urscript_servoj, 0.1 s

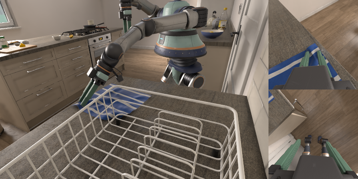R joints 122 -4 -102 73 -56 87 -108, 404 74 1093, 0 0 -100, 0 -100 0, 80. L joints 86 -5 101 51 118 46 130, 703 444 926, 66 13 -74, 20 -98 0, 24. Torso joints 348. Camera 650 995 1236, -24 -85 -47, -95 30 -5
servoj([2.1228, -0.0675, -1.7855, 1.2699, -0.9713, 1.5191, -1.8803]) # right
rq_move(0) # right
servoj([1.4987, -0.0822, 1.7650, 0.8837, 2.0568, 0.8084, 2.2621]) # left
rq_move(178) # left
set_torso([0.348])

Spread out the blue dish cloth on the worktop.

servoj([2.1222, -0.0686, -1.7856, 1.2678, -0.9713, 1.5197, -1.8812]) # right
servoj([1.4980, -0.0832, 1.7667, 0.8886, 2.0607, 0.8085, 2.2557]) # left
rq_move(146) # left
